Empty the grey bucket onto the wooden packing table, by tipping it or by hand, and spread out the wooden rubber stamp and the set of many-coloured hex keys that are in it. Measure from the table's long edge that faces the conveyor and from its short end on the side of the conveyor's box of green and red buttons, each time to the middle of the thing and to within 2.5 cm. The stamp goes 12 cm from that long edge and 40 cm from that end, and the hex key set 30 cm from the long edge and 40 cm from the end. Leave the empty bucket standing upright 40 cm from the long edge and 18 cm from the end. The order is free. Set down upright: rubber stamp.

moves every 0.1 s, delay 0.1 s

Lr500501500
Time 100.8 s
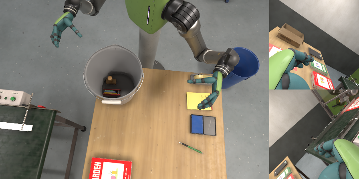C571 R417679372541521411410493457096t515488623i521606624m504606625r487607622l472604602e425741476 L562679306407524474477513596096t515512623i521394624m504394625r487393622l472396602e602743390

L500503499501500499500t500494501i500506501m500506500r500506500l500504502
L500507498502499497500t500489501i500511501m500512500r500512500l500509504
L499514496504498493500t500488501i500512501m500512500r500512500
L498522494506497489500t500487500i500512500m500512500r500512500l500504502
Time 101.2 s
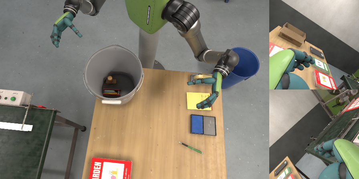C571 R417679372541521411410494457096t515488623i521606624m504606625r487607622l472604602e425741476 L562681305408528474476512596086t515504624i521403626m504402625r487402622l472402605e602743390

L497527491508497487500t500488500i500511500m500512500r500512500l501506503
L496531490509497485500t500488500i500511500m500512500r500512500l501510503
L495532489510497484500t500489500i500511500m500512500r500512500l500512502
L494532488510497484500t500496500i500501500m500500499r500505500l500509501
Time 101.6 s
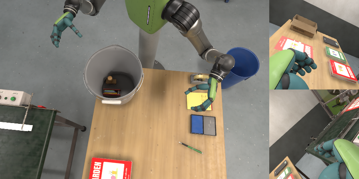C571 R417679372541521411410494457096t515488623i521606624m504606625r487607622l472604602e425741476 L561694301416549475473505596057t515489624i521417626m504417625r488417622l473412609e608739391

L493531487511498483500t500492499i500503499m500501499r500504500l500507500
L491530487511498484500t500498500i500503500m500503500l500503500
L489530486511498484500t500499500i500503500m500502501l500503500
L487529486511499484500t500494499i500505499m500504500
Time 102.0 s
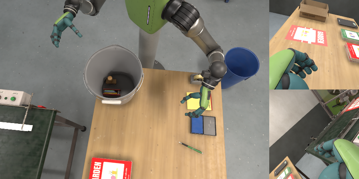C571 R417679372541521411410493457096t515488623i521606624m504606625r487607622l472604602e425741476 L558708295431570482470496595046t515483624i521422625m504421625r488423622l473420609e615732386

L485528485512499485500t499500500i500501500m500500501
L482527484512500485500t500495500i500503500m500502500
L479525482513500485500t500503501i500499501
L476522482513501486500i500499500
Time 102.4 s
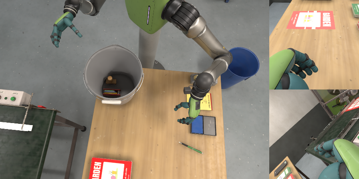C571 R417679372541521411410494457096t515488623i521606624m504606625r487607622l472604602e425741475 L552721289450586496468485593041t515480624i521425625m504423626r488423622l473421609e621721370

L472517482512501488500e493462444
L470513482512501489500
L470509484511502491500
L475504488508502494500
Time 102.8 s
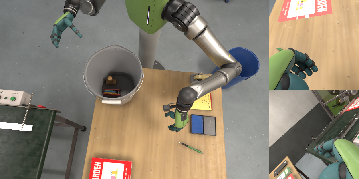C571 R417679372541521411410494457096t515488623i521606624m504606625r487607622l472604602e425741475 L541729282466593513465474590044t515482625i521424625m504423625r488423622l473421609e619704346

L481501491505501496500e487466472
L483499493504500497500e484486479
L483499493504500498500e479505484
L482499494504501498500e475516485
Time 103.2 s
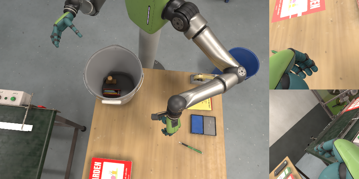C571 R418679372541521411410493457096t515488623i521606624m504606625r487607622l472604602e425741475 L533729278472594521463469588044t515482625i521424625m504423625r488423622l473421609e613689332

L481498494504501498500
L473494492505501498500
L461487489507500497500
L453480489507500498500e438510474
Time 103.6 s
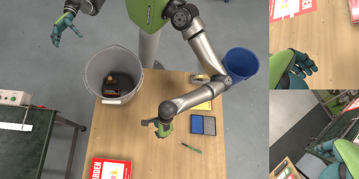C571 R418679372541521411410493457096t515488623i521606624m504606625r487607622l472604602e425741475 L523727275475592529463463585044t515483625i521424625m504423625r488423622l473421609e600697325

L451475492506499499500e445492475
L454471495504498500500e454478478
L454466498503497501500e459471480
L456464502502495502500e464468484
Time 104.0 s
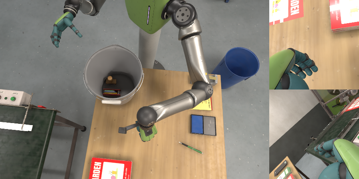C571 R417679372541521411410494457096t515488623i521606624m504606625r487607622l472604602e425741475 L503716272476590536461457581044t515483625i521424625m504423625r488423622l473421609e576696314

L460463505501494503500e469467488
L461461509500492504500e472466491
L463460514499490504500e476465493
L467460519498488504500e480464496
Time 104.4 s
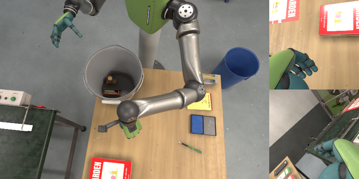C571 R417679372541521411410494457096t515488623i521606624m504606625r487607622l472604602e425741475 L485699274468588534454454576044t515483625i521424625m504423625r488423622l473421609e562682308

L470461524498485504500e482464498
L474465527498483504500e484466500
L478470529498482503500e487469501
L483476530498481503500e489472502
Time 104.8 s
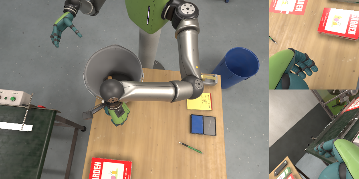C571 R417679372541521411410494457096t515488623i521606624m504606625r487607622l472604602e425741475 L472684284457587522440453565044t515483625i521424625m504423625r488423622l473421609e554666307

L487482530498481502500e491474503
L490487531499481502500e491474504
L491490531499481501500e491475505
L493494531500482500500e490475506
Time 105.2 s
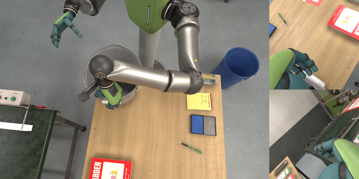C571 R417679372541521411410494457096t515488623i521606624m504606625r487607622l472604602e425741476 L466676297450586506425453547044t515483625i521424625m504423625r488423622l473421609e550654308

L495499531500482499500e490475507
L496503532501481499500e490476508
L497507532502481498500e489477509
L498511531503481497500e488478509
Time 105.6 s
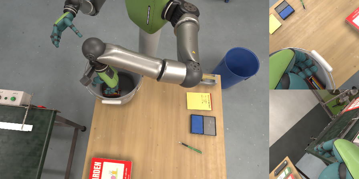C571 R417679372541521411410494457096t515488623i521606624m504606625r487607622l472604602e425741476 L464676310451587492415454524044t515483625i521424625m504423625r488423622l473421609e545644311

L498515532504481497500e487479510
L499520531505482497500e488482510
L500525530507483496500e488484509
L500529528509483496500e488493506
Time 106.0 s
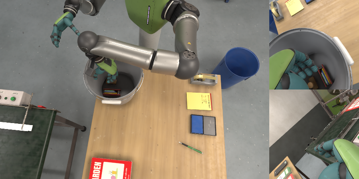C571 R417679372541521411410494457096t515488623i521606624m504606625r487607622l472604602e425741476 L463684324459590485409458496044t515483625i521424625m504423625r488423622l473421609e540635315

L500534528510484497500e488506500
L501539528510484497500
L502543526511485497500
L502545523511487498500
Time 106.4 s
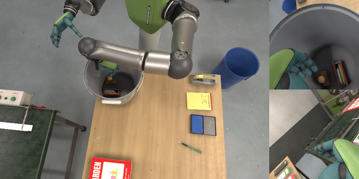C571 R417679372541521411410494457096t515488623i521606624m504606625r487607622l472604602e425741476 L464699336467594488412465469044t515483625i521424625m504423625r488423622l473421609e535636316

L501545519510490499500
L500537512508493500500e498527493
L500526505505496500500e499521495
L500514501
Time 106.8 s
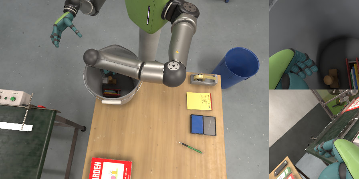C571 R417679372541521411410494457096t515488623i521606624m504606625r487607622l472604602e425741476 L464717343469595496417471453044t515483625i521424625m504423625r488423622l473421609e532647313

hold
hold
L500500500
hold
L500503500
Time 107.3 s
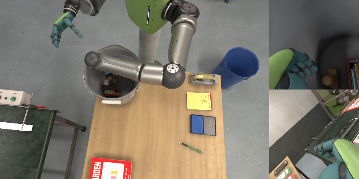C571 R417679372541521411410494457096t515488623i521606624m504606625r487607622l472604602e425741476 L464719343469595496417471452044t515483625i521424625m504423625r488423622l473421609e532650312

L500508500
L500517499501501500500
L500528499502501499500
L500534500502501499500
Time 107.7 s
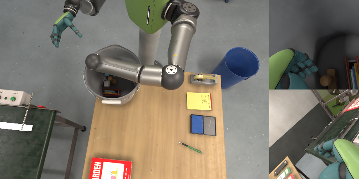C571 R417679372541521411410493457096t515488623i521606624m504606625r487607622l472604602e425741476 L464725343469595498417472453044t515483625i521424625m504423625r488423622l473421609e532652312

L499534501
L499530501501500500500
L498524502501500500500
L498517502
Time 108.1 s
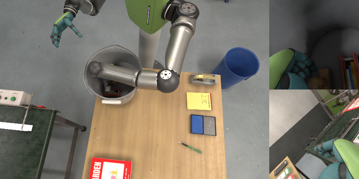C571 R417679372541521411410494457096t515488623i521606624m504606625r487607622l472604602e425741476 L463739343470595500416474452044t515483625i521424625m504423625r488423622l473421609e529660311

L498512502501500500500
L499508501
L500504500
hold
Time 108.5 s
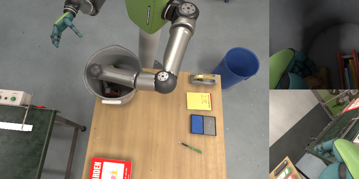C571 R417679372541521411410494457096t515488623i521606624m504606625r487607622l472604602e425741476 L463743344471596501416475452044t515483625i521424625m504423625r488423622l473421609e528664312

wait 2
Lt501491500i501503500m500504500r499503501l499506500
Lt500493501i501503501r499506499
Lt500493501r499506499l500506500
Lt500492500i500503500m500504500r499506499l501504500
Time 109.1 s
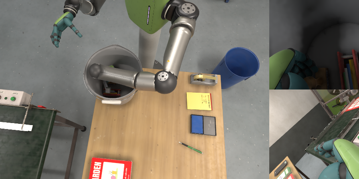C571 R417679372541521411410494457096t515488623i521606624m504606625r487607622l472604602e425741476 L463743344470596501416474452036t516477625i522426625m504426625r487426622l472426609e528664312

Lt501491499i500503500m500504500r499506499l501503500
Lt501490499i500503500m500504500r500506499
Lt502491499i500503500m500503500r501506499
Li500503500r501505499
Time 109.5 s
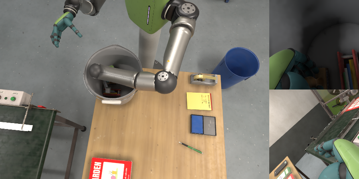C571 R417679372541521411410494457096t515488623i521606624m504606625r487607622l472604602e425741476 L463743344470596501416474452023t516468625i522429626m504431625r486434620l473430609e528664312

Li500503500r501505499
Lt500499500i500503500r500505499
Li500503500r500505499
Lt500501500i500503500r501505499
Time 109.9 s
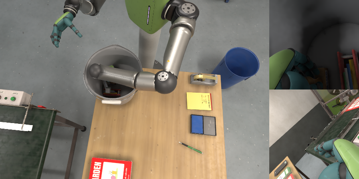C571 R417679372541521411410494457096t515488623i521606624m504606625r487607622l472604602e425741476 L463743344470596501416474452014t517462624i522433626m504432625r487440619l473430609e528664312

L500499500i500503500r501505498
L500496500t499500500i500503500r501505498
L501492499t498497499i499503500r501506497
L501487498500499500500t497495499i499503500
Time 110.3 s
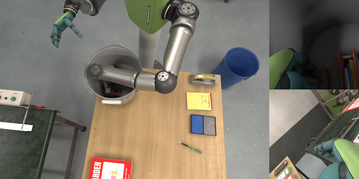C571 R417679372541521411410494457096t515488623i521606624m504606625r487607622l472604602e425741476 L463743344470596501416474452014t518463624i522436626m504432625r488445618l472430609e528663312

L501483498500498501500t497493498i499504500r501505498
L502476496500497501500r500504498e510485498
L504469493501497502500t499498499i500505499r500504499e514482498
L505461489501495503500
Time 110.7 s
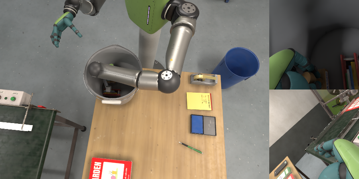C571 R417679372541521411410494457096t515488623i521606624m504606625r487607622l472604602e425741476 L464735343469595500418474450008t515459623i521440626m504432626r488450616l473430609e531659311

L506454486501493503500
L507452485501492504500
L507451483502491504500t498504502i500499500m500501500r501503499
L507454481502491504500t498506502i500497500m500502499
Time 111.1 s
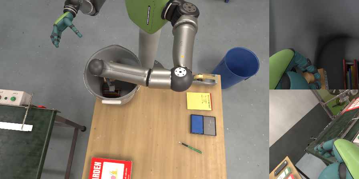C571 R417679372541521411410494456096t515488623i521606624m504606625r487607622l472604602e425741476 L466716337464593498424470442007t515459623i521443625m504432626r488453615l473430609e541651310

L506454480501491505500t498507502r501503500
L506459481500492504500t500502500m500501500r500502500e520484502
L505464482500492503500t500498499i500501500r499500500
L503475487500494503500t501496499m500499500r500499500
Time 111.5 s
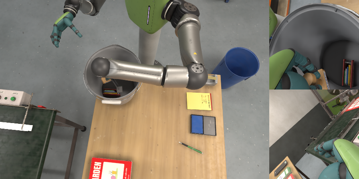C571 R417679372541521411410493456096t515488623i521606624m504606625r487607622l472604602e425741476 L469696329459591495435466432014t513466625i521440626m504433625r489456615l473430609e551645310

L502486492500497502500i500503500r500498500
L501494496i500503500
L499498499500499500500t501497499i500504499
Lt501496499i500504499
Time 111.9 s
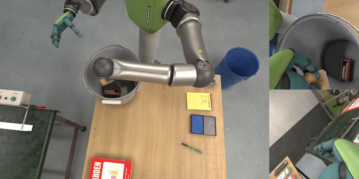C571 R417679372541521411410494457096t515488623i521606624m504606625r487607622l472604602e425741476 L470689325456590493440465429011t514463625i521441626m504432625r489454615l473430609e555642311

L500500500t501495499
L501499499t501495498i499501499
L501495496500499500500t501497499i499498500
L501489492501496501500t500499499i499497500
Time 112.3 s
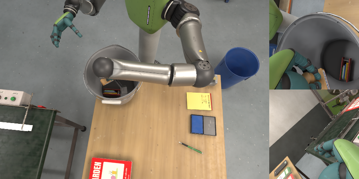C571 R417679372541521411410494457096t515488623i521606624m504606625r487607622l472604602e425741476 L470689325456590492440465428007t515460624i521443625m504432625r489454615l473430609e555642311

L503478483501492502500
L505468474501489502500t499504501i501500500
L506465466501486502500t498506502i501502500m500502500r500501500
L504468461501484502500t498506502
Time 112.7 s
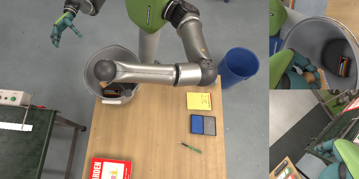C571 R417679372541521411410493457096t515488623i521606624m504606625r487607622l472604602e425741476 L471680318455589489449464422008t515460623i521441625m504432625r489454615l473430609e557640312

L502476457502482500500t499501501i500501500m500501500
L500486455502481499500t500498500e493493502
L498501456502481497500t501497499
L497513457502481495500i499499500
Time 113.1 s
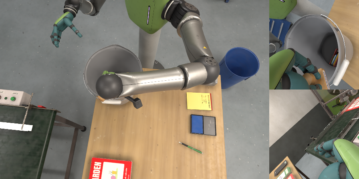C571 R417679372541521411410494457096t515488623i521606624m504606625r487607622l472604602e425741476 L473669300459589481471467410011t513464625i521442625m504433625r489455615l473430609e557638312

L495527462503483493500t501498499
L493537466504483492500t501498499
L492546472504483492500t500499500r500499500
L493550479504484492500i501501500
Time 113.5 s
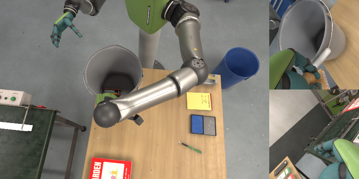C571 R417679372541521411410494457096t515488623i521606624m504606625r487607622l472604602e425741475 L472679282473594477494474404009t515462624i520441625m504433625r489455615l473430609e548642311

L494553485505485492500i501502500r499498500
L495555490505486492500i501503500
L495556495505487493500r499500500
L495556498505487493500i500502499r500501500
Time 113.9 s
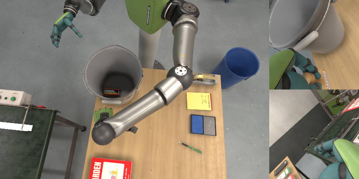C571 R417679372541521411410494457096t515488623i521606624m504606625r487607622l472604602e425741475 L470702275490598480513482403009t514462624i521442626m504433625r488453615l473430609e538652310

L496554500505488494500i499500499r501501500
L497554503504490495500t500500499i499497500
L498548503503493496500t500501499r501501500
L499540503503495497500t500501500i499496501r501502500
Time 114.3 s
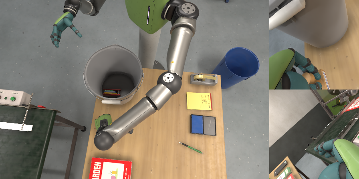C571 R417679372541521411410494457096t515488623i521606624m504606625r487607622l472604602e425741475 L468726275502599487529487405008t514461624i521443625m504433625r489454615l473430609e532665310

L499531502502496499500r500502499
L500523501i500501500
L500517501500499500500t500498500
L500513501t500499500r500499500
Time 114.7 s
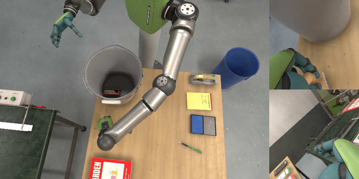C571 R417679372541521411410493457096t515488623i521606624m504606625r487607622l472604602e425741475 L468740276506599491534489407012t514463624i520439626m504433625r489456614l473430609e528673311

L500510500t500498500i501503499
L500508500t500497500i501504499
L499505500t500498500r500499501
Lt499500500i500500501
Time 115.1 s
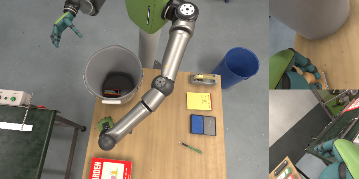C571 R417679372541521411410494457096t515488623i521606624m504606625r487607622l472604602e425741476 L468745276506599491534489407008t515461624i521443625m504433625r489455614l473430609e527676312

L500500500t500501500i500498501
hold
Lt501506500i500496500m500506500r499486506l500506500
Lt501512500i500491500m500501500r499484506l500501500
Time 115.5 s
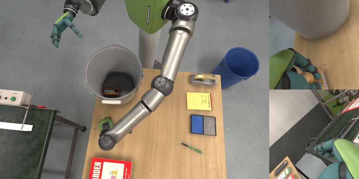C571 R417679372541521411410494457096t515488623i521606624m504606625r487607622l472604602e425741476 L468745276506599491534489407009t514461624i521442626m504433625r489454615l473430609e527676312

L500501500t500516500i500486500m500493500r499481505l500494500
Lt500518500i500483500m500486500r500483502l500487500
Lt500518500i500483500m500483500r500482501l500485500
Lt500514500i500487500m500487500r500487500l500487500
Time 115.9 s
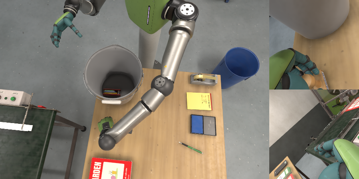C571 R417679372541521411410494457096t515488623i521606624m504606625r487607622l472604602e425741476 L468746276506599491534489407034t515477625i521428626m504428625r488433622l472426610e527676312

Lr499488500
hold
L500499500
L500494500e499493500
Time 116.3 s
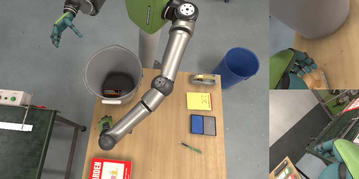C571 R417679372541521411410494457096t515488623i521606624m504606625r487607622l472604602e425741476 L468746276506599491534489407060t515491625i521416626m504416625r487416622l472413610e527676312

L500488500
L499478500
L498469499500499500500
L497457498500497500500
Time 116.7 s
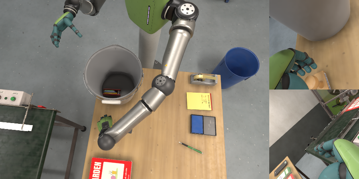C571 R417679372541521411410494457096t515488623i521606624m504606625r487607622l472604602e425741476 L468741276506599491534489407061t515491625i521415626m504415625r487415622l472413610e528672311

L496451498500497500500
L495448498500496500500
L493446499500496500500
L493447501499495500500
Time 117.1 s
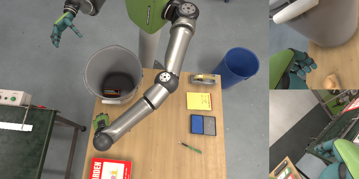C571 R417679372541521411410494457096t515488623i521606624m504606625r487607622l472604602e425741476 L466720275506599491539489408061t515491625i521415626m504415625r487415622l472413610e529662311

L493448503499495500500
L494448507499495500500
L494449512498496500500
L496454520497497499500
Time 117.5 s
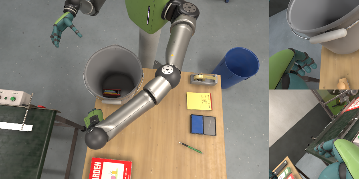C571 R417679372541521411410494457096t515488623i521606624m504606625r487607622l472604602e425741476 L463697277507599490545488412061t515491625i521415626m504415625r487415622l472413610e529652313

L498457529497498499500e518469503
L501465539496501499500
L504475545496503498500
L505487549496506498500
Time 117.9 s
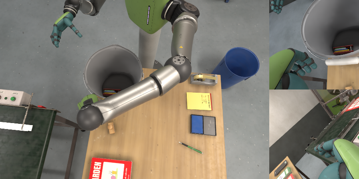C571 R417679372541521411410493456096t515488623i521606624m504606625r487607622l472604602e425741476 L462679289508598484547482413061t515491625i521415626m504415625r487415622l472413610e537639314

L506497551495508498500
L508511551495510499500
L508522546496511499500
L507533540497513499500
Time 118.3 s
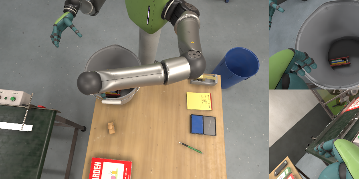C571 R417679372541521411410493456096t515488623i521606624m504606625r487607622l472604602e425741476 L465678310509597476536474410061t515491625i521415626m504415625r487415622l472413610e546634315

L505540533498514499500
L505547526498514499500e499512495
L504549521498513500500e496513495
L503550516499512500500e495517495
